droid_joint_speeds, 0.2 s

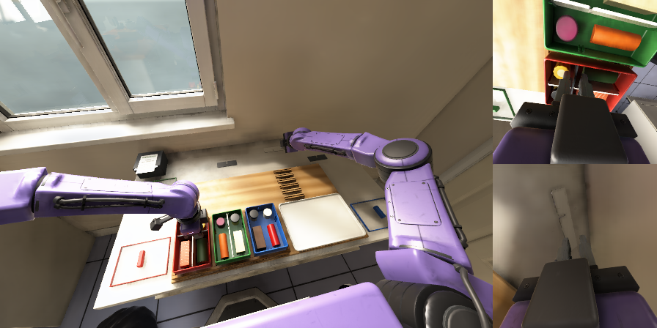R joints 102 40 46 68 -96 -26 -35, 747 -347 70, 71 -1 -71, 71 0 71, 20. L joints 122 30 49 125 -60 -66 9, 374 99 69, 0 0 -100, -100 0 0, 20. Torso joints 720. Base. Camera 128 -17 636, 67 -14 -73, -21 -98 0

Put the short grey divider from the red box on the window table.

[0.24, 0.13, -0.06, 0.26, 0.01, -0.14, 0.07, 0.79, 0.00, 0.00, 0.00, -0.01, 0.01, 0.00, -0.01, 0.79, 0.000, 0.000, 0.000, 0.00]
